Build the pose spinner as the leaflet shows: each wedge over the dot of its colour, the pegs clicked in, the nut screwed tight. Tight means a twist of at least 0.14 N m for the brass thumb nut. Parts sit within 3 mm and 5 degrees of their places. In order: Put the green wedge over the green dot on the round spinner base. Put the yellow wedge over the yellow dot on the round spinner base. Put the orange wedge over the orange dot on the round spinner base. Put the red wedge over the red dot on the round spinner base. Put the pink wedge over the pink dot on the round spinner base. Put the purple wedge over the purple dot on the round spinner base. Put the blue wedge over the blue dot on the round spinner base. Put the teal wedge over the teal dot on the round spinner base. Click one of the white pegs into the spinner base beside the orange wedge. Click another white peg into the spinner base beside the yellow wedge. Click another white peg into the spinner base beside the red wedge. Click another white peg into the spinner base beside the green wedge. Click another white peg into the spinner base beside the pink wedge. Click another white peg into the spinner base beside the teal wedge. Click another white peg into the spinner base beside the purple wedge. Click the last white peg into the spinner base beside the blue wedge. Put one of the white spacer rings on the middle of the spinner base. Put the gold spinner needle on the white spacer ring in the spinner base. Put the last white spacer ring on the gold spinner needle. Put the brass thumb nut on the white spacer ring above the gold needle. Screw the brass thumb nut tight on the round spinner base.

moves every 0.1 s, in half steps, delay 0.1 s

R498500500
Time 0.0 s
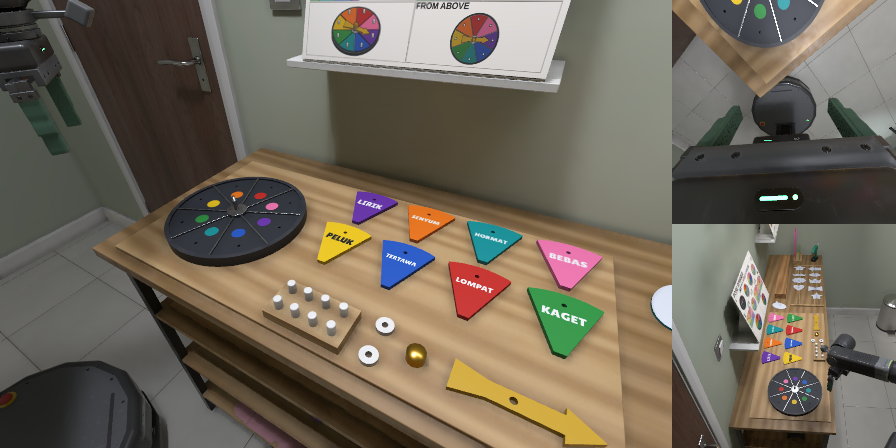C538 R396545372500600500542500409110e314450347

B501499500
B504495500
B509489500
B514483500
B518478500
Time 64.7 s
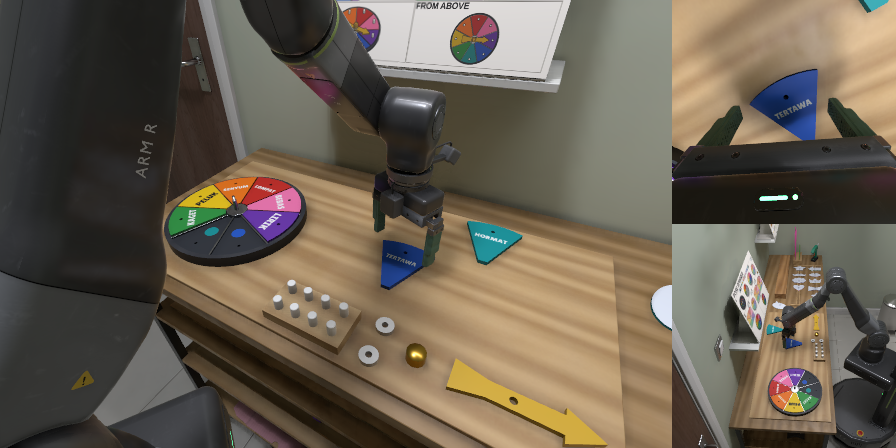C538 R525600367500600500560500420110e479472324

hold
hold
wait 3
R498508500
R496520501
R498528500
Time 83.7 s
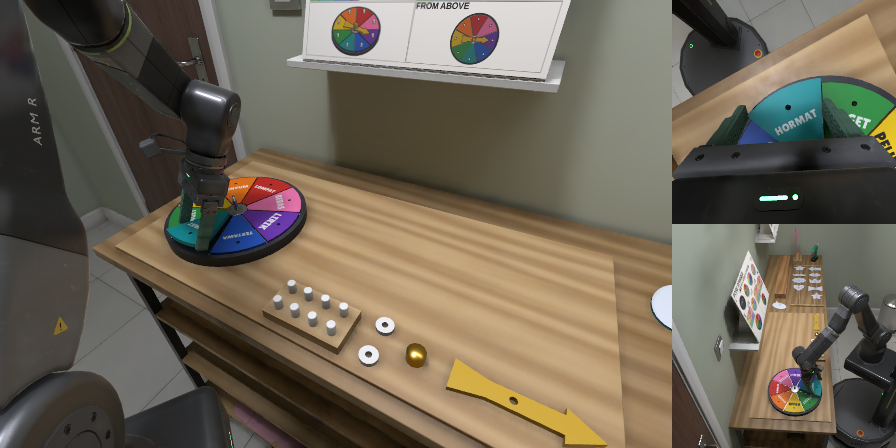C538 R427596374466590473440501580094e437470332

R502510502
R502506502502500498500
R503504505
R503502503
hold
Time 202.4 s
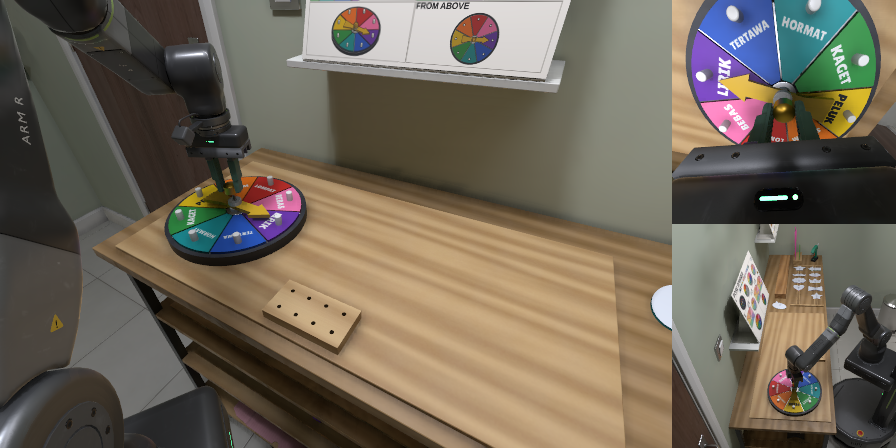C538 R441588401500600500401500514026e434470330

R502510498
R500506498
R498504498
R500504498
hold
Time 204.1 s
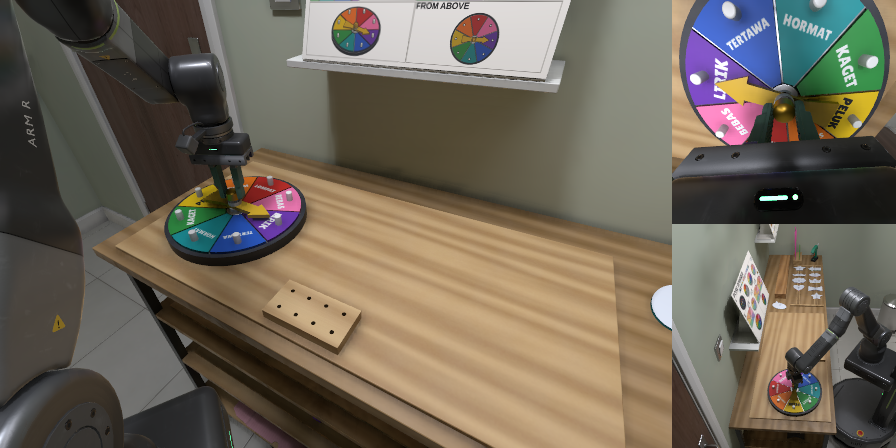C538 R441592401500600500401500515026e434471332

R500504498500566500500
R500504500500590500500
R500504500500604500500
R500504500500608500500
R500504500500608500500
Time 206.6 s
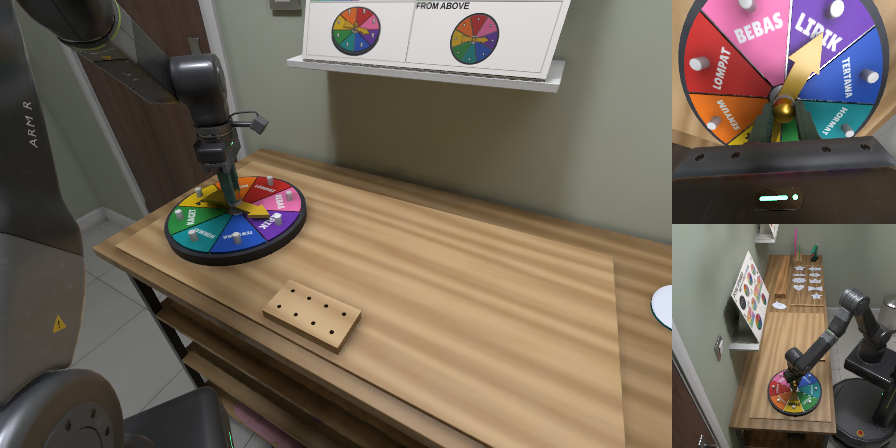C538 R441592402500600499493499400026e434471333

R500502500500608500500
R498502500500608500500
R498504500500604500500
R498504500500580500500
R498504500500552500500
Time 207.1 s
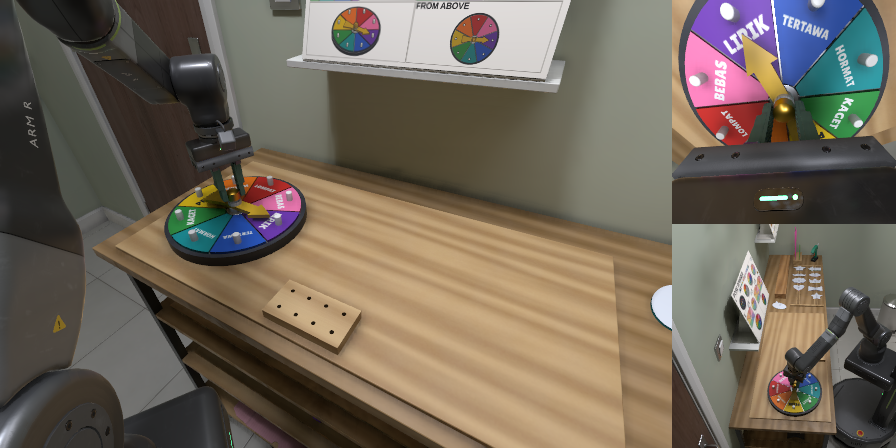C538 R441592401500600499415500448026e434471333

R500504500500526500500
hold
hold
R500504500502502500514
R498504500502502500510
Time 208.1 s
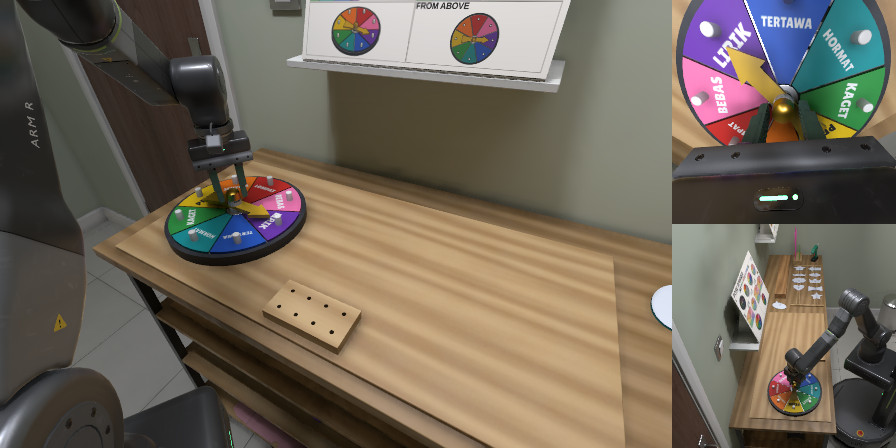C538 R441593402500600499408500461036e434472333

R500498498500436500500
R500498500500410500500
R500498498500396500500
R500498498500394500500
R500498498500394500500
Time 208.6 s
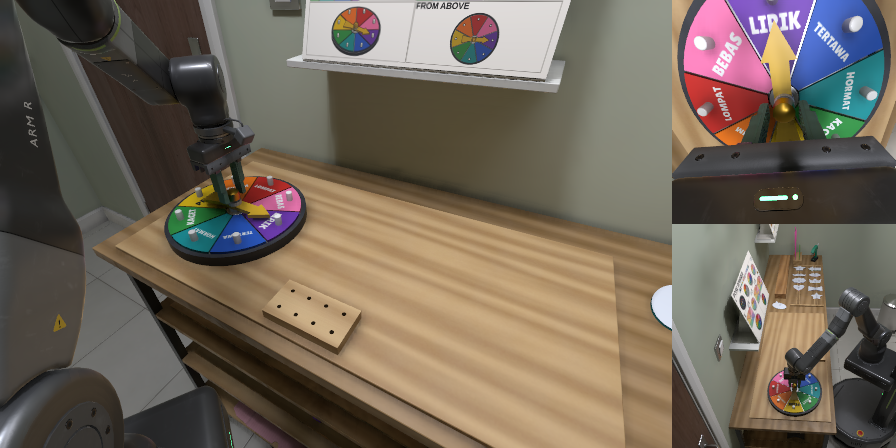C538 R441592402500600499457500410036e434471333

R500498498500394500500
R500500498500394500500
R500500498500394500500
R500500498500394500500
R500498498500392500500
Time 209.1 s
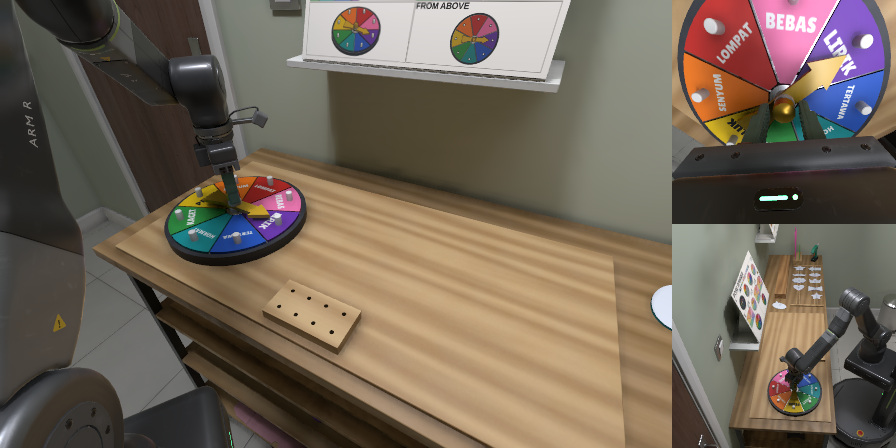C538 R441592402501600500550500413036e434471333

R500498498500392500500
R500498498500394500500
R500500498498394500500
R500500498498394500500
R500500498500394500500
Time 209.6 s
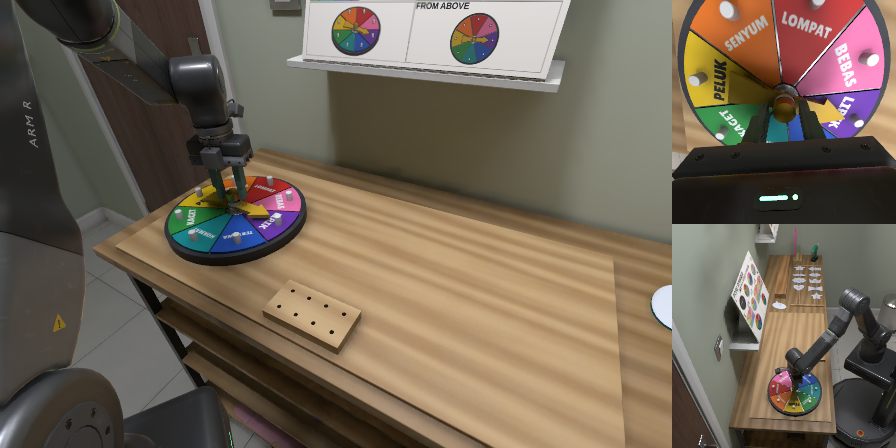C538 R441592401501600500600499494036e434471333

R500498498500394500500
R500498498500394500500
R500500500500394500500
R500500498500394500500
R500498498500394500500
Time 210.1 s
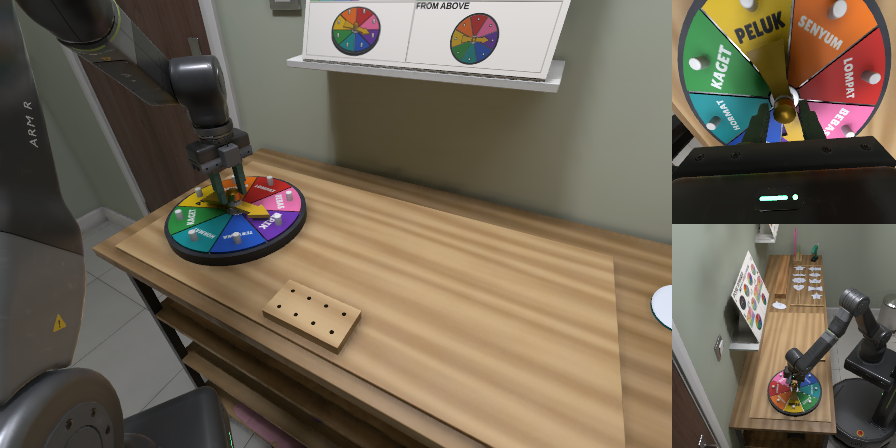C538 R441592401500600500561500579036e434471333

R500498498500394500500
R500498500500394500500
R500498500500394500500
R500498498500392500500
R500500498500392500500
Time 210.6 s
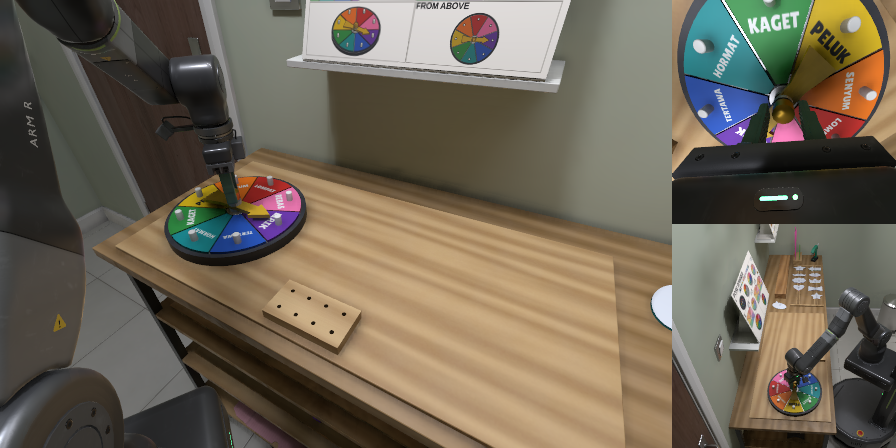C538 R441592401500600500468500595036e434471333

R502498498500394500500
R500498498500394500500
R500498498500398500500
R500500498500422500500
R500498498500450500463
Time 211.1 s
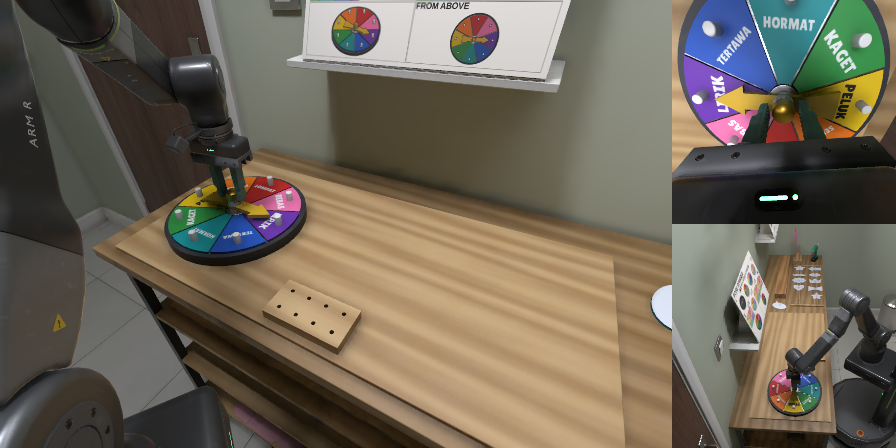C538 R441592401500600500405500530036e434471333

R500498498500476500500
hold
hold
hold
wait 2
R498500498500514500500
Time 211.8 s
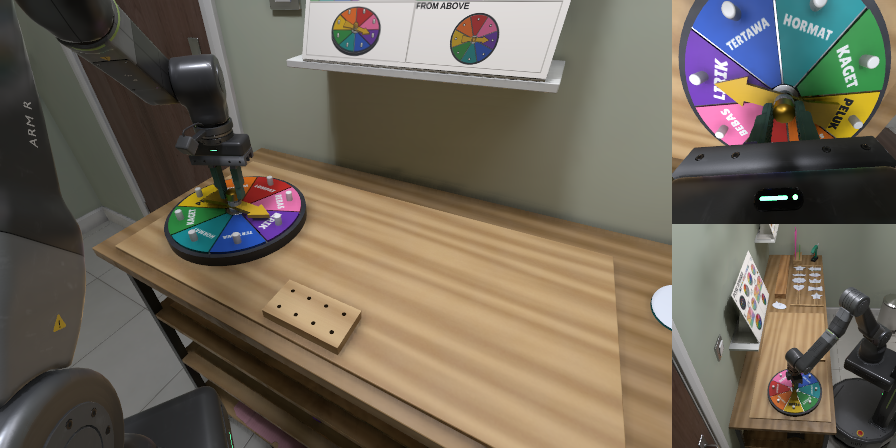C538 R441592401500600500401500514026e434471333

R498500500500534500500
R498500500502566502500
R498500500502592500500
R498500500500606500500
R498500500500608500500
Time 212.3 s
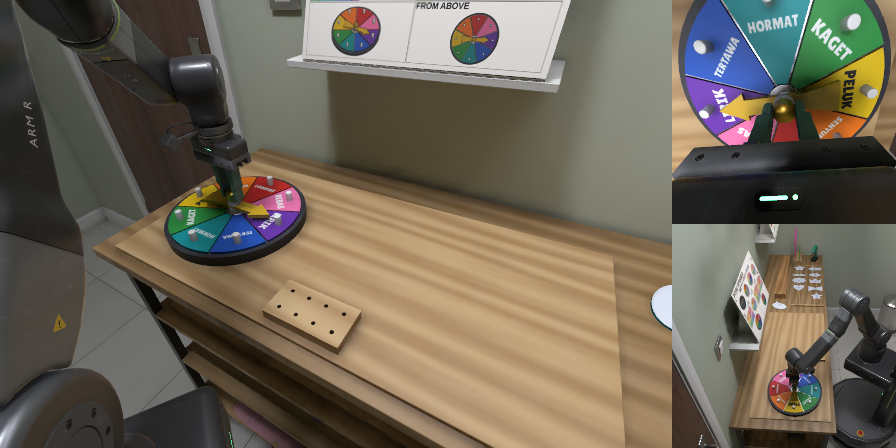C538 R441592401500600500422500563026e434471333

R498500500502608500500
R498500500502608500500
R498500498500608500500
R498500498502608500500
R498500498502608500500
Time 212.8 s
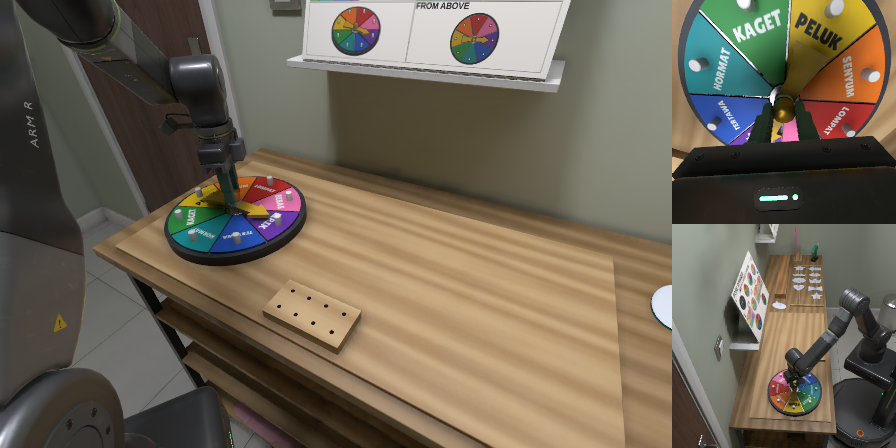C538 R441592401500600500509500600026e434471333

R498500498500608500500
R498500498500608500500
R498500498502608500500
R498500498502608500500
R500500498500608500500
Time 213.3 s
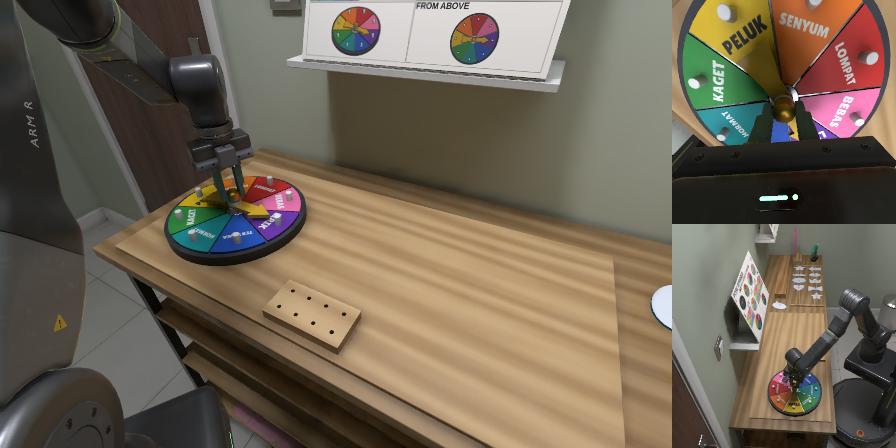C538 R441592402501600500588499548026e434471333

R500500498500608500500
R500500498500606500500
R500500498500606500500
R500500498500606500500
R498500498500606500500
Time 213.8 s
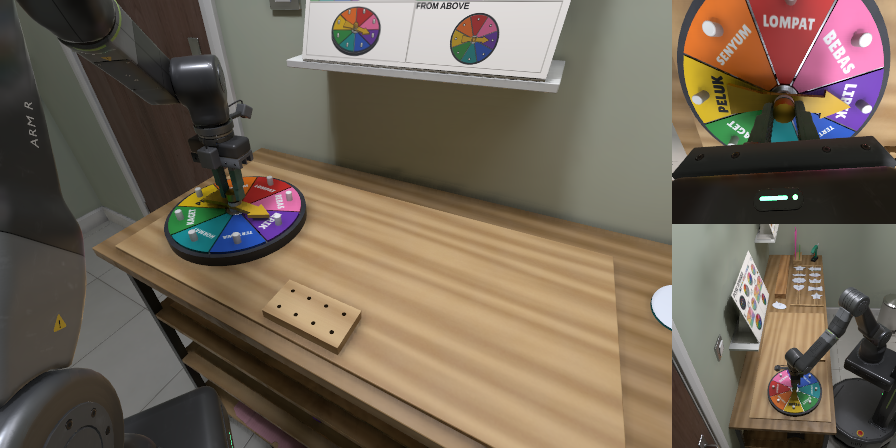C538 R441592402500600500589499454026e434471333

R498500498500608500500
R498500498500608500500
R498500498500606500500
R498500498500606500500
R498500500500606500500
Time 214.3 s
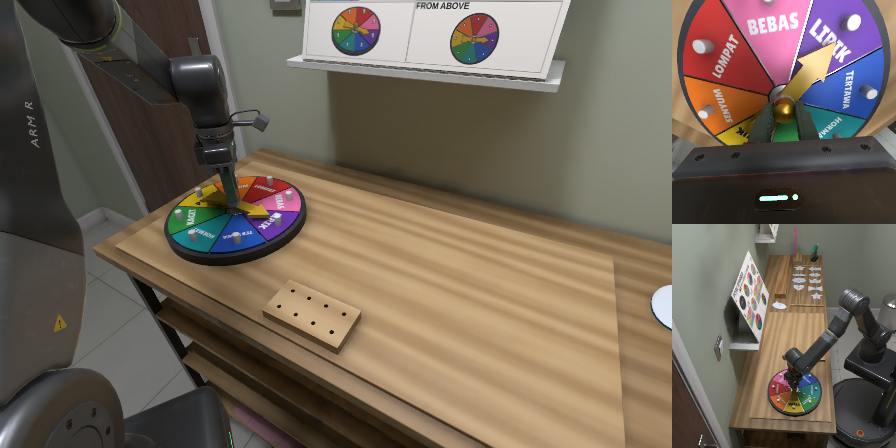C538 R441592402500600499511499401026e434471333

R498500500500606500500
R500500500500606500500
R500500500500606500500
R498500498500602500500
R498500500500580500500
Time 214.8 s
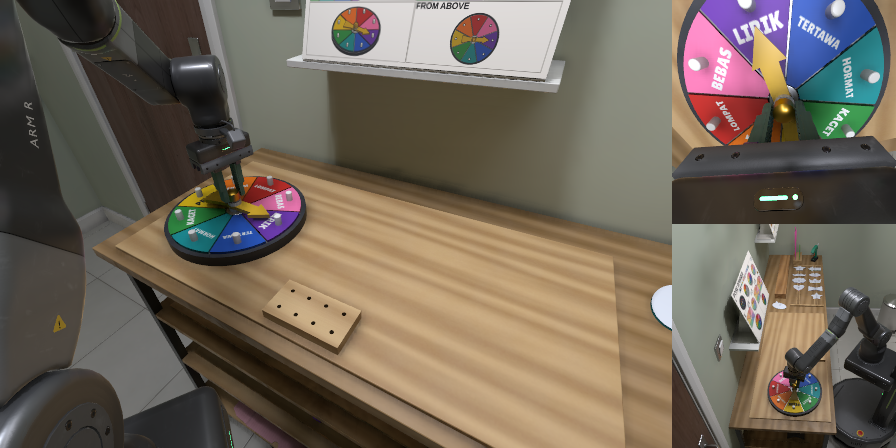C538 R441592401500600500424499435026e434471333

R498500500500552500500
R498500500500524500500
R500500500500508500500
hold
hold
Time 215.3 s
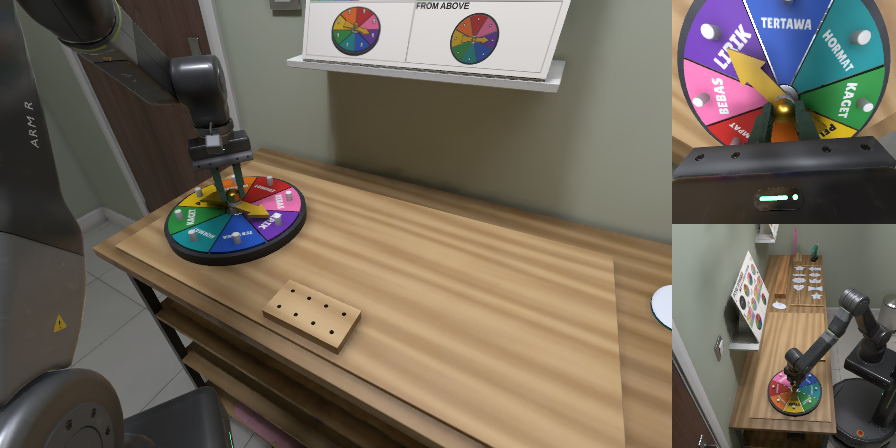C538 R441592401500600499407500463026e434471333

R498500500500498500514
R498500500500498500510
hold
hold
R502498498502496500500
R502498498502484500500
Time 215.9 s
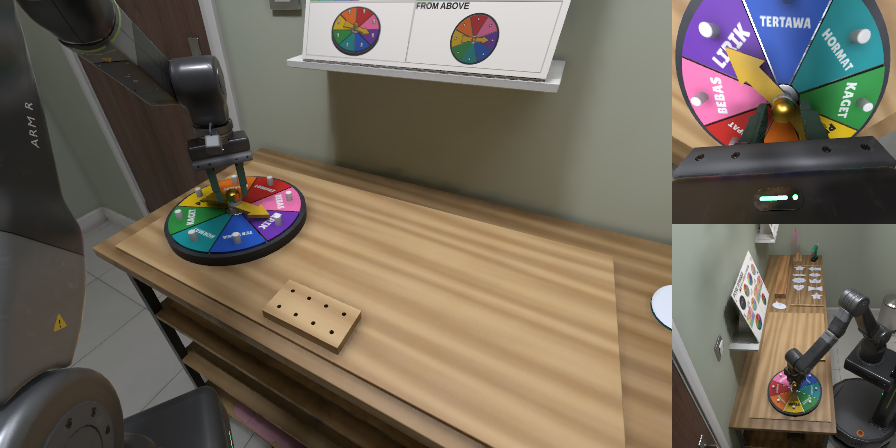C538 R441593402500600499407500463040e434472333

R500498498500466500500
R500500498500436500500
R500500498500410500500
R501498496500396500500
R500498498500394500500
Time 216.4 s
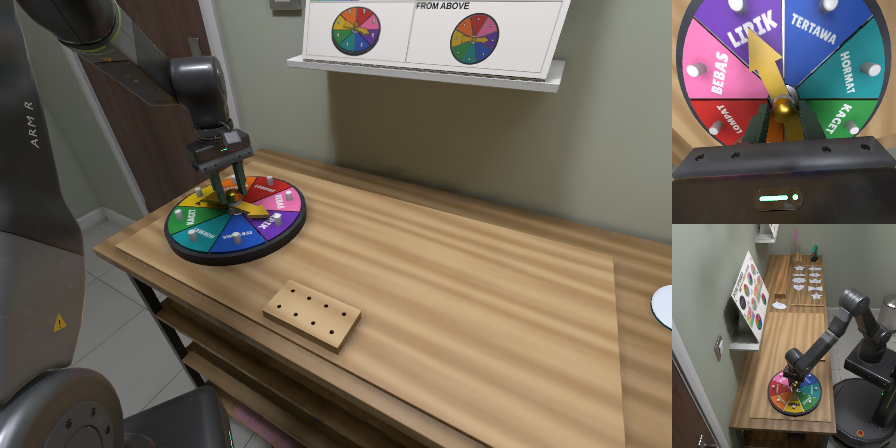C538 R441593402500600500432500426036e434471333

R500498498500394500500
R500500498500394500500
R500500498500394500500
R500498498500394500500
R500498498500392500500
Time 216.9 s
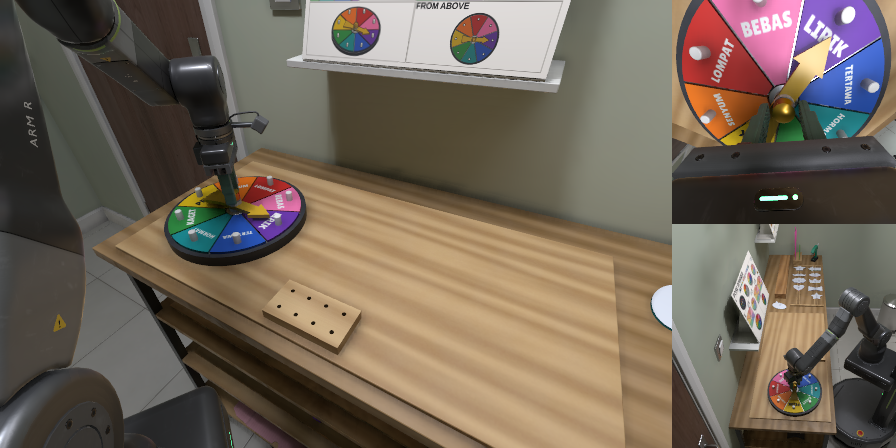C538 R441593402500600500523500403036e434471333

R500498498500392500500
R500498500500394500500
R500498500500394500500
R500500498500394500500
R500500498500394500500
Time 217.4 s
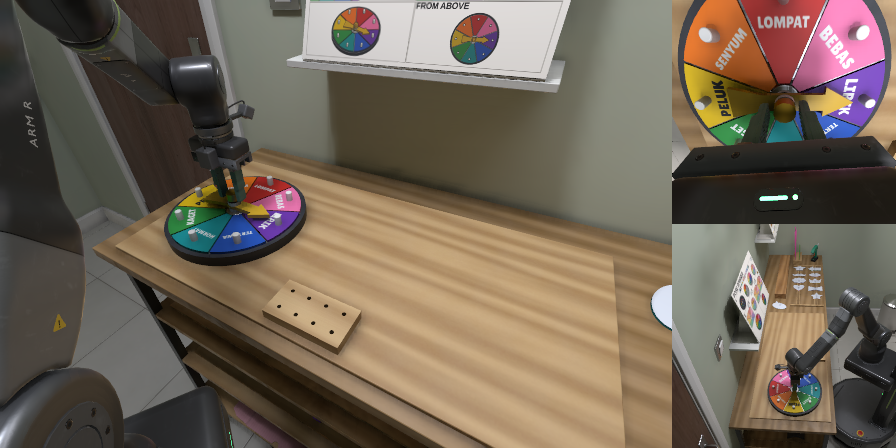C538 R440592402500600500594500465036e434471333

R500498498500394500500
R502498498500394500500
R502498498500394500500
R500498498500394500500
R500498498500394500500
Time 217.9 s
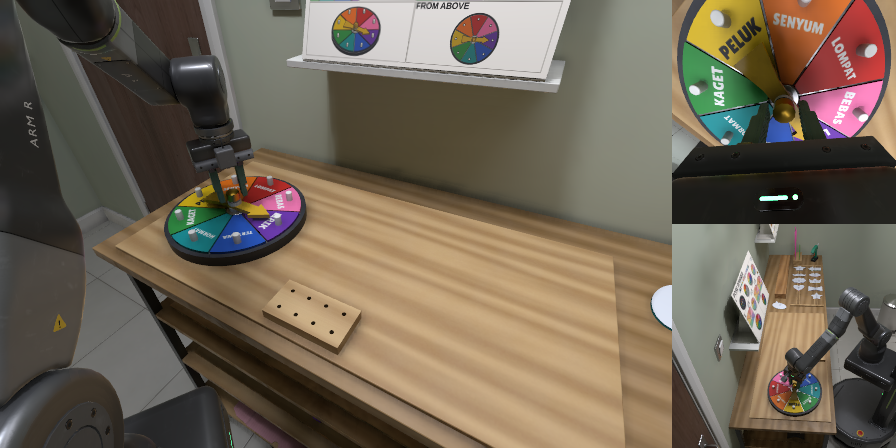C538 R441592401500600500581500558036e434471333

R500500498500394500500
R500500498500394500500
R500498498500394500500
R500498498500392500500
R500500500500392500500
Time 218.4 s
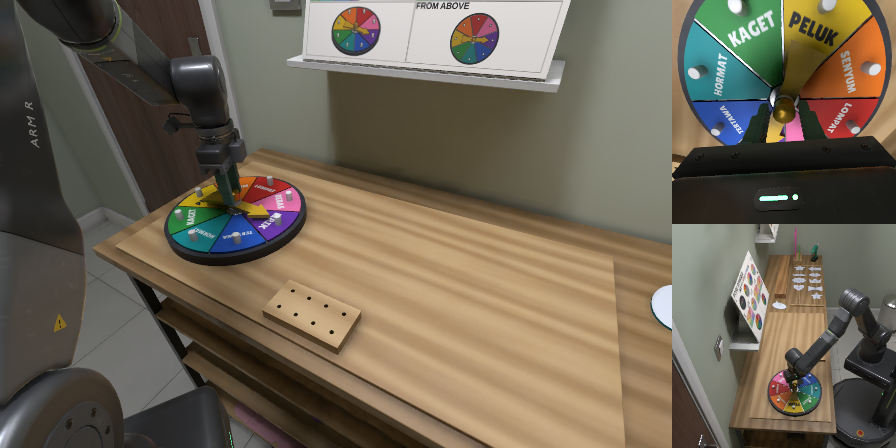C538 R441592401500600500497500600036e434471333

R498500500500394500500
R500498498502394500500
R500498498502394500500
R500498498500398500500
R500500498500422500500
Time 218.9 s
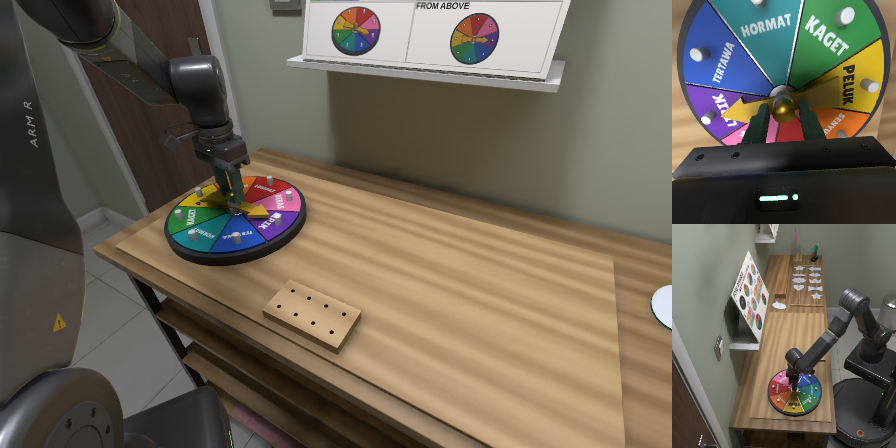C538 R441592401500600500415500553036e434471333

R500500498500450500463
R500498498500476500500
R500498500500492500500
hold
hold
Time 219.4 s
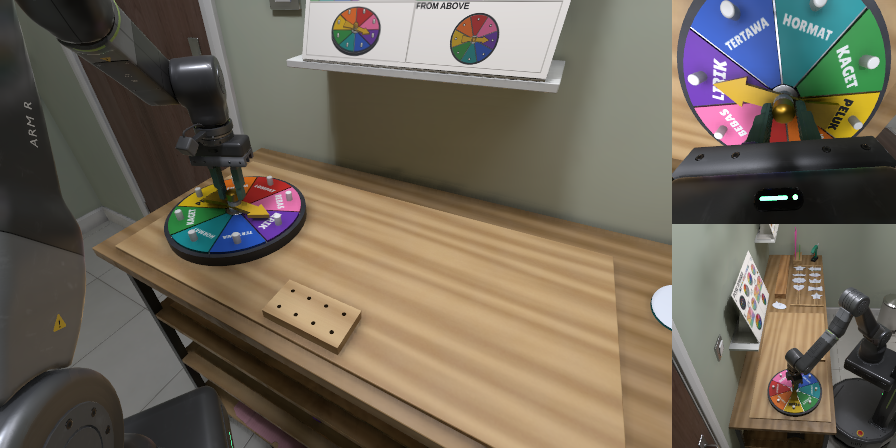C538 R441592401500600500401500514027e434471333

hold
R500498500500502500500
R500500500500516500500
R500500500502536500500
R500500500502566500500
R500500498500592500500
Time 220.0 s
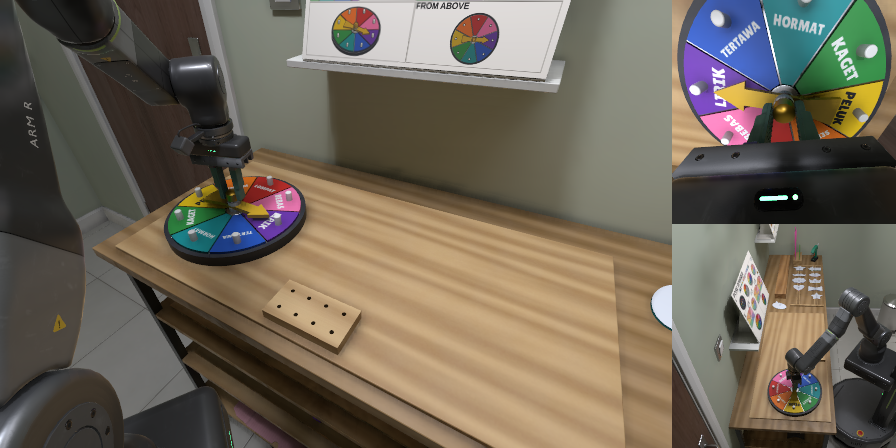C538 R441592401500600500405500531027e434471333

R500500500500604500500
R500500500500606500500
R500500500502606500500
R500498500502606500500
R500500500500606500500
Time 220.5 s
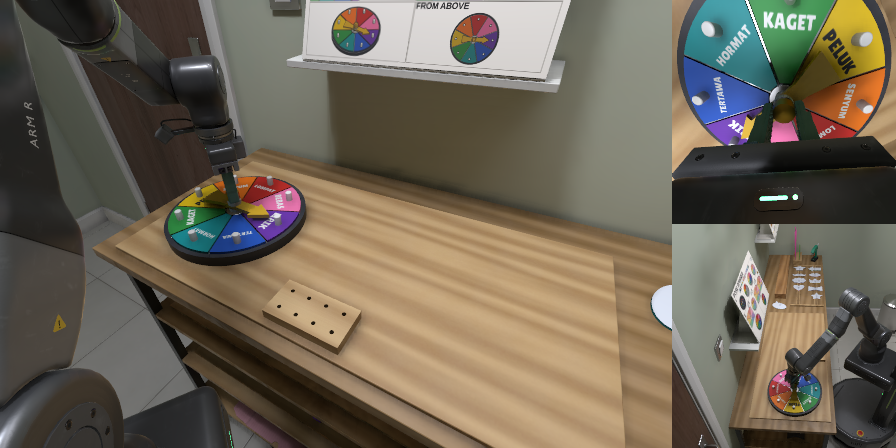C538 R441593401500600500470500596027e434471333

R500500500500608500500
R500500500500608500500
R500498500500606500500
R500498500500606500500
R500498500500606500500
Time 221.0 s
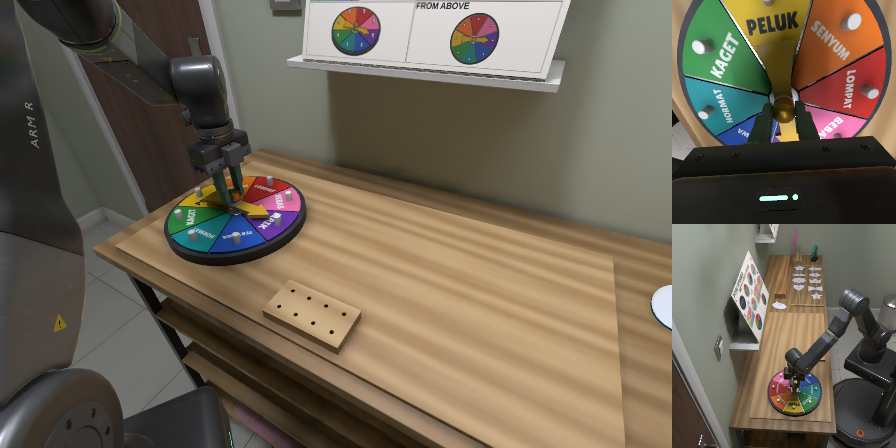C538 R441593401500600500563500578027e434472333

R500498498500606498500
R500500498500606498500
R500498498502606500500
R500498500502608500500
R500498500500608500500
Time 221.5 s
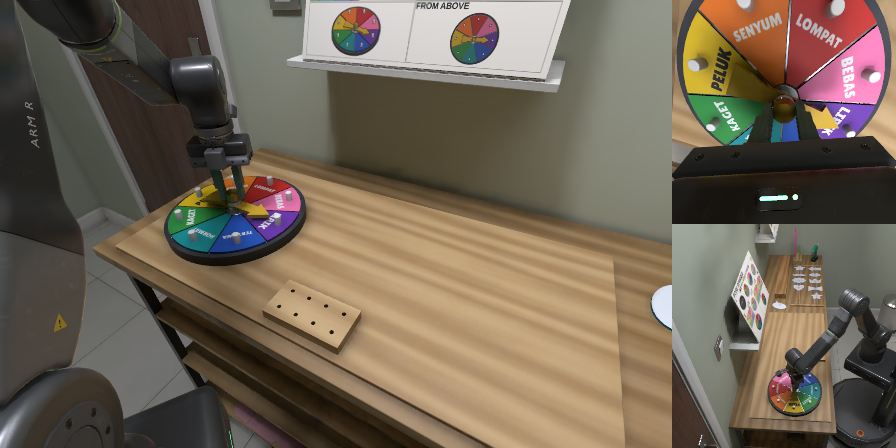C538 R441593402500600500600500491027e434471333

R500498498500606500500
R500498498500606500500
R500498498500606500500
R500498498500606498500
R500498498500606498500
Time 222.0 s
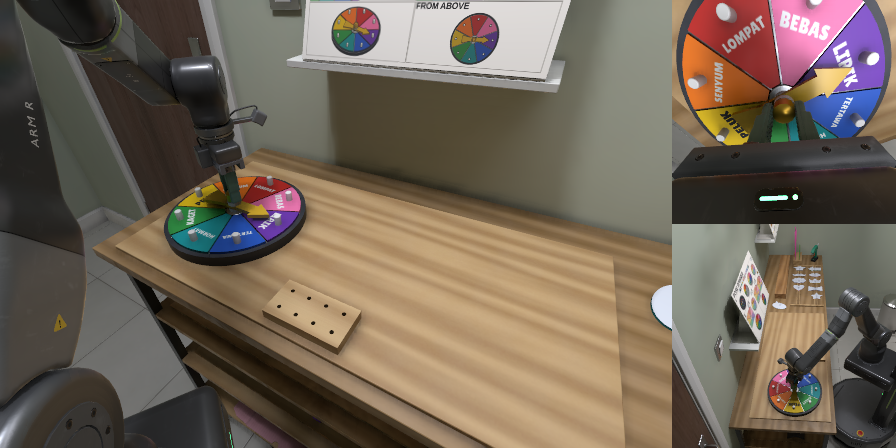C538 R441593402500600500548500413027e434471333

R500498498500606500500
R498498498500606500500
R500498498500608500500
R500498498500608500500
R500498498500606500500
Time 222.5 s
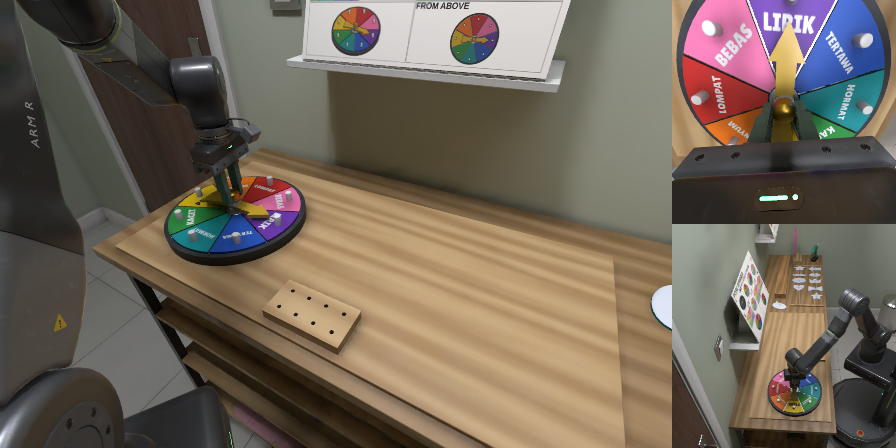C538 R441593402500600499454499411027e434471333

R500498498500602500500
R500498500500578500500
R500500500500550500500
R500500500500526500500
hold
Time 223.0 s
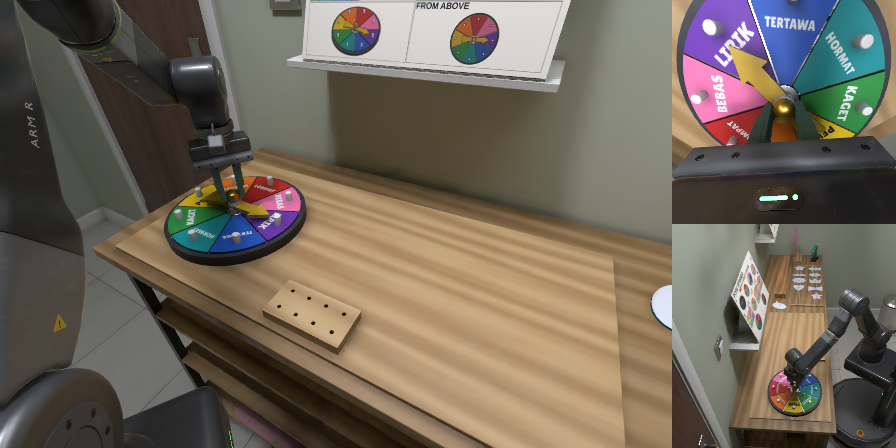C538 R441593401500600499408500461027e434472333

hold
R500500498500498500514
R500500498500498500510
hold
hold
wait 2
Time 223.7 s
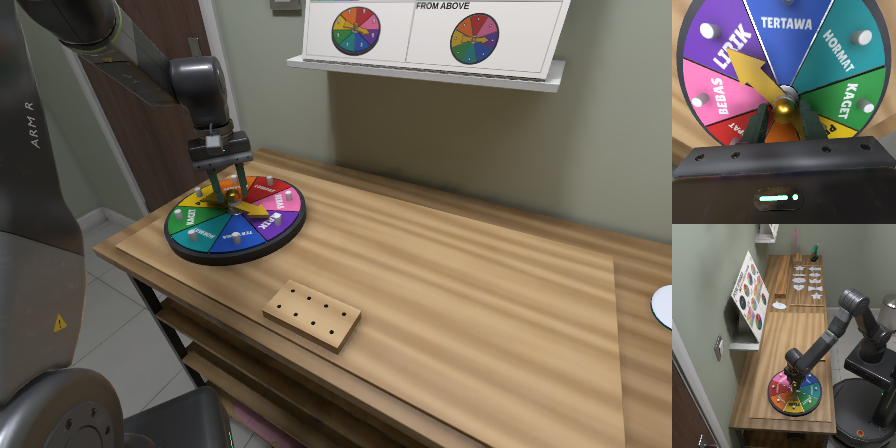C538 R441593401500600499407500463041e434472333

R500498498502498500500
R500498500502484500500
R500498500500466500500
R500498500500436500500
R500498498500410500500
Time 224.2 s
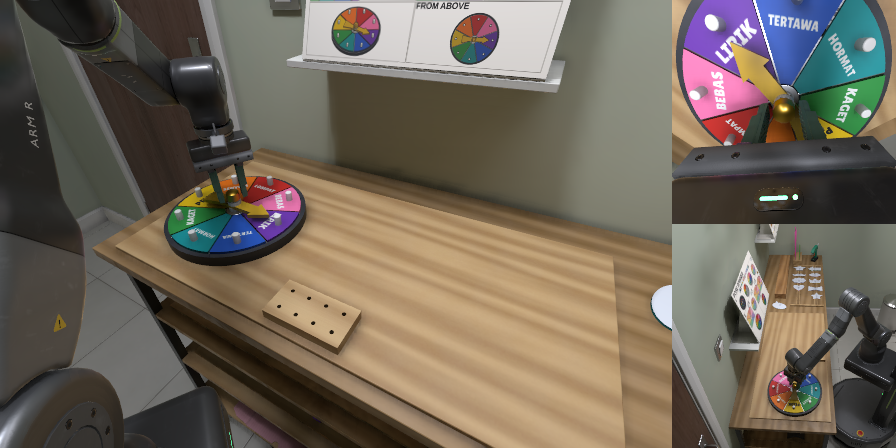C538 R441593402500600500412500452037e434472333

R500498498500396500500
R500498498500394500500
R500500498500394500500
R500500498500394500500
R500500498500394500500
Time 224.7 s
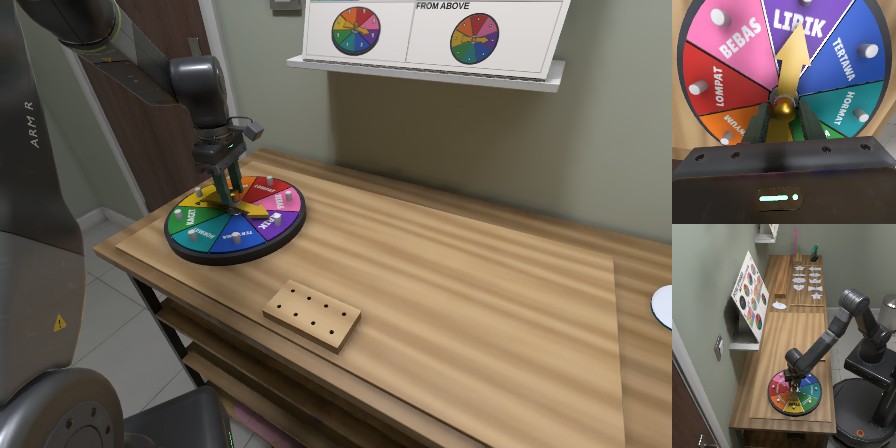C538 R441593402500600500484500401037e434472333

R500498500500394500500
R500498498500392500500
R500500498500392500500
R500500498500394500500
R500498498500394500500
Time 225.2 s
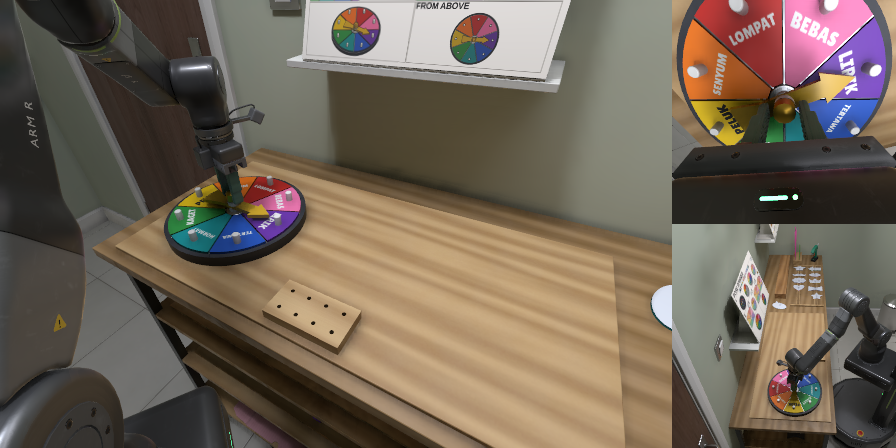C538 R440593402501600500574500432037e434472333

R500498498500394500500
R500498498500394500500
R500500498500394500500
R500498500500394500500
R500498498500394500500
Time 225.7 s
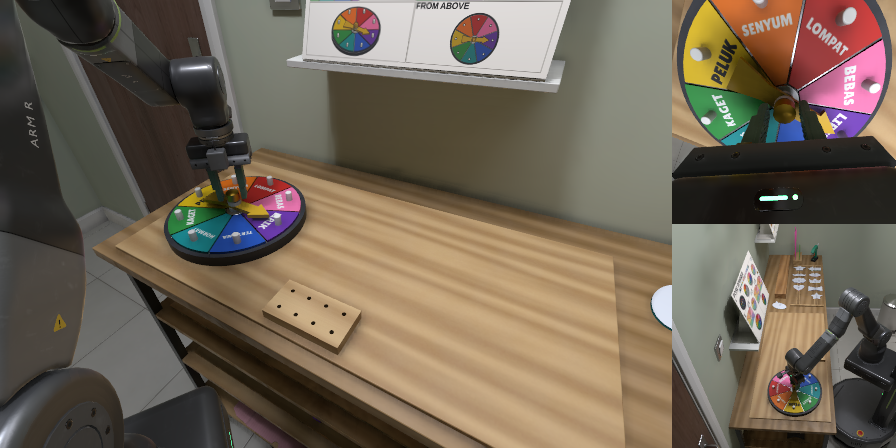C538 R440593402500600500597500523037e434472333

R500498498500394500500
R500500498500394500500
R500500498500394500500
R500498498500394500500
R500498498500394500500
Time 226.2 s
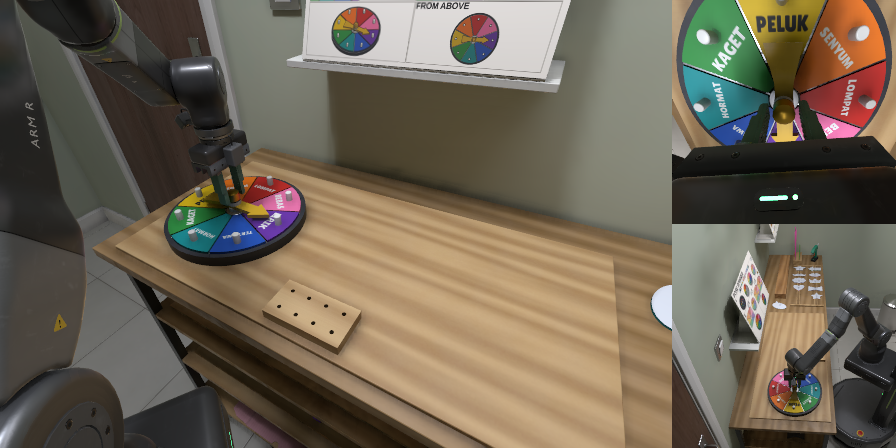C538 R440593402500600500536500593037e434472333

R500498498500392500500
R500498498500392500500
R500498498500394500500
R500500498502394500500
R500500498502394500500
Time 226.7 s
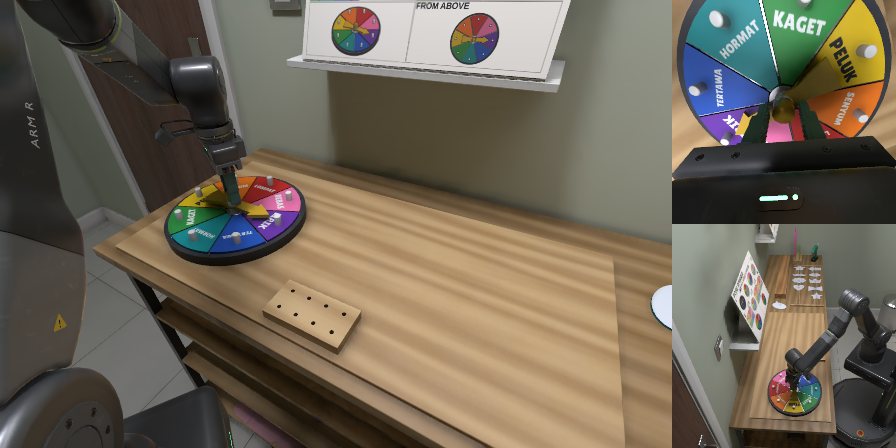C538 R440593401500600500442500582037e434472333

R500498498500398500500
R500498500500422500500
R500500500500450500463
R500500498500476500500
R500498498500492500500
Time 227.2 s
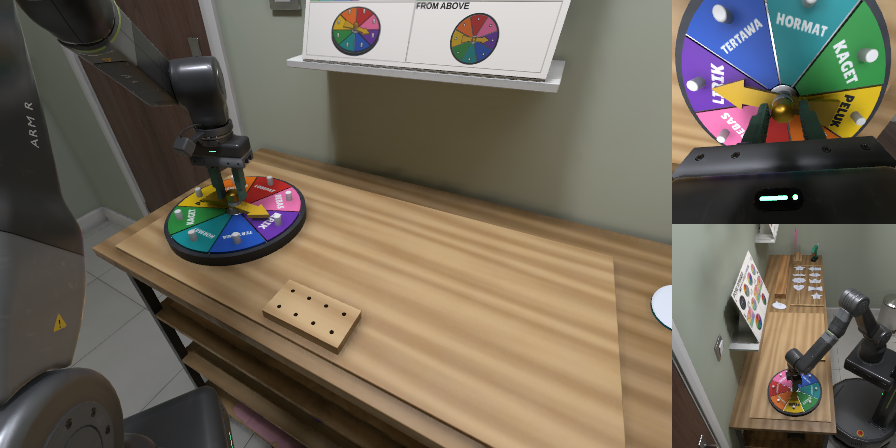C538 R441593402500600500402500518037e434472333

hold
hold
hold
R500498500500502500500
R500498500500516500500
R500498500502534500500
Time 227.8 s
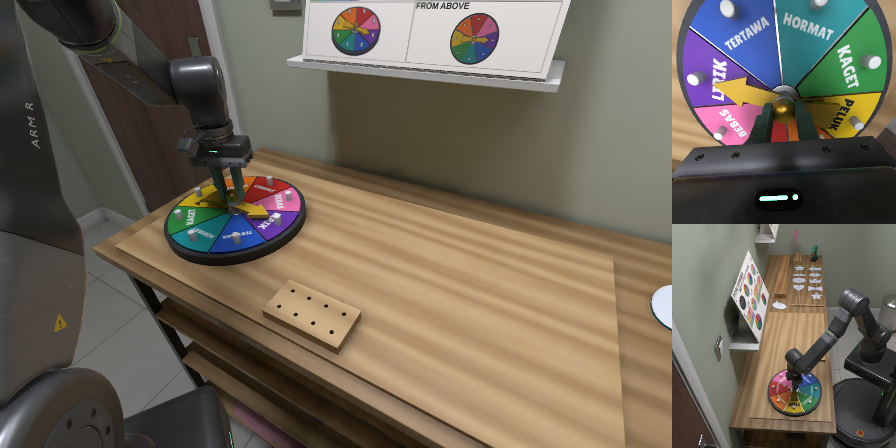C538 R441593402500600500401500514026e434472333

R500498498502566500500
R500498498500592500500
R500498498500604500500
R500498498500606500500
R500498500500606500500
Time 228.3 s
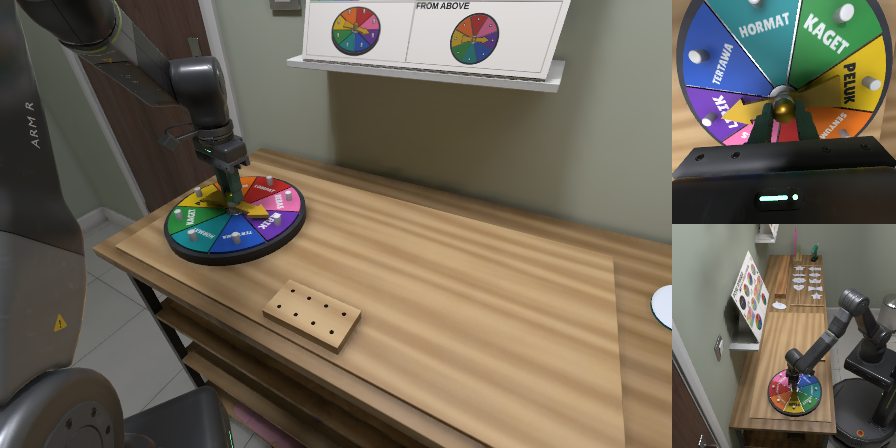C538 R441593401500600500429500570026e434472333

R500498500500606500500
R500498500500606500500
R500498500500608500500
R498498500500608500500
R498498500500606498500
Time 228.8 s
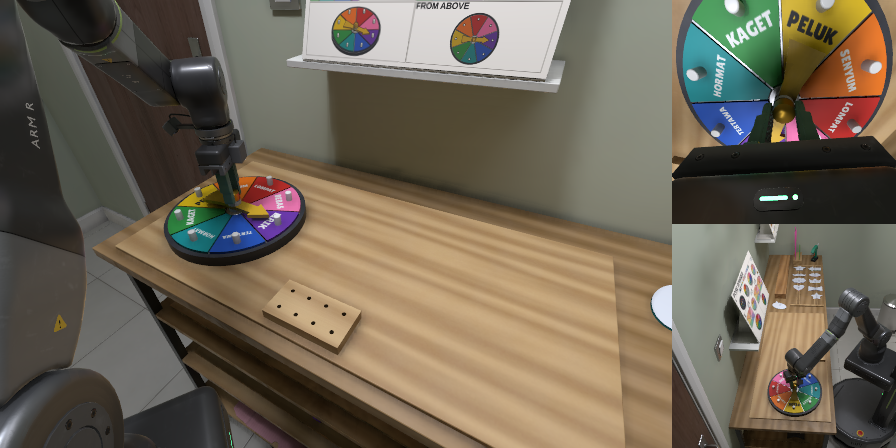C538 R441593401500600500519500598026e434472333

R500498500500606498500
R500498500502606500500
R500498500502606500500
R500496500502606500500
R500496500502606500500
